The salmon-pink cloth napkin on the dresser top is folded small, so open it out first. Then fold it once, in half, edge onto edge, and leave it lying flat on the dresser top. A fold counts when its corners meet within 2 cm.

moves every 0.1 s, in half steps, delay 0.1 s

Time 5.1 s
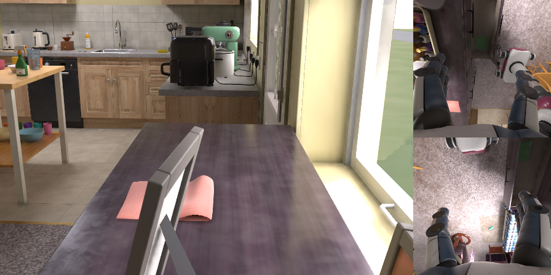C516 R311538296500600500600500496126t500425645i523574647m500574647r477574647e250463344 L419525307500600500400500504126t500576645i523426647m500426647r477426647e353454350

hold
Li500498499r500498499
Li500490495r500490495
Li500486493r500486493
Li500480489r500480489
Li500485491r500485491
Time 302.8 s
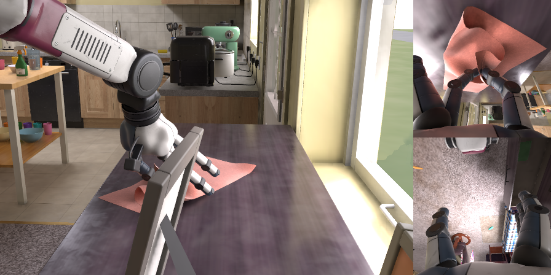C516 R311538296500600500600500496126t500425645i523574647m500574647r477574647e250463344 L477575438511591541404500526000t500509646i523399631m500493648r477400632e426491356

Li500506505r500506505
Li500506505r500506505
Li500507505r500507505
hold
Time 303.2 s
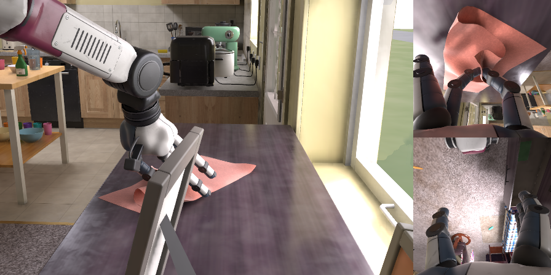C516 R311538296500600500600500496126t500425645i523574647m500574647r477574647e250463344 L477575438511591541404500526000t500508646i523406637m500493648r477407637e426491356

hold
Li500504503r500503502
Li500505503r500504502
Li500504502
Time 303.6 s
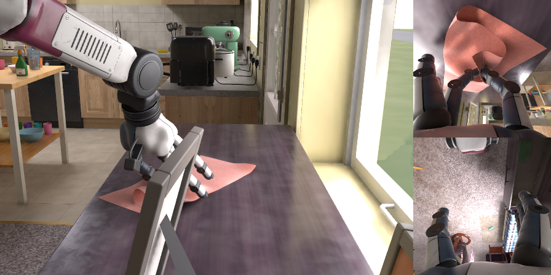C516 R311538296500600500600500496126t500425645i523574647m500574647r477574647e250463344 L477575438511591541404500526000t500508646i523412640m500493648r477412640e426491356

Li500500499
Li500501500r500504502
Li500504502r500504502
L497496500496504498500i500506503r500504502
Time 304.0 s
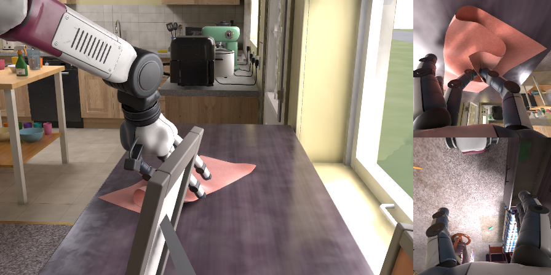C516 R311538296500600500600500496126t500425645i523574647m500574647r477574647e250463344 L477575438511591541404500526000t500508646i523415642m500493648r477417643e426491356

L493488501489510496500r500503501
L488480502482516497500i500504502r500503501
L484476503476520497500i500503501r500503501e486442548
L481474503474522494500e482438557
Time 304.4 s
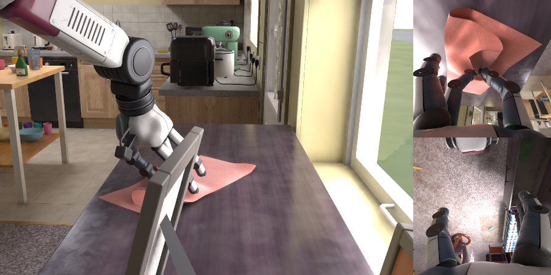C516 R311538296500600500600500496126t500425645i523574647m500574647r477574647e250463344 L475572438516594531406505534000t500507646i523421645m500493648r477421644e424485360

L481476503471522490500e480438566
L480480504471520488500
L475486505470520486500e481452574
L474490506471520485500e491472560
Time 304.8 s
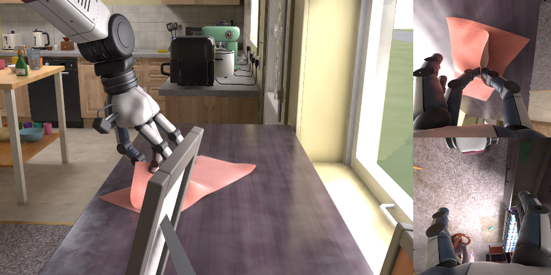C516 R311538296500600500600500496126t500425645i523574647m500574647r477574647e250463344 L471567438526596507413520546000t500507646i523423645m500493648r477422645e420472374

L475496505472518482500e502492548
L475500505473518481500e513504544
L477502507473518478500e516508550
L475506508473516478500e518514555
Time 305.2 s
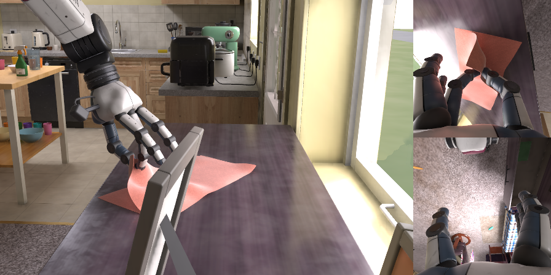C516 R311538296500600500600500496126t500425645i523574647m500574647r477574647e250463344 L466566439538591484424541551000t500507646i523423645m500493648r477422645e420468385

L477512507474512475500t500483491e519520563
L478518505475510474500e514516575
L480522507474508472500e505514590
L480524507477506475500
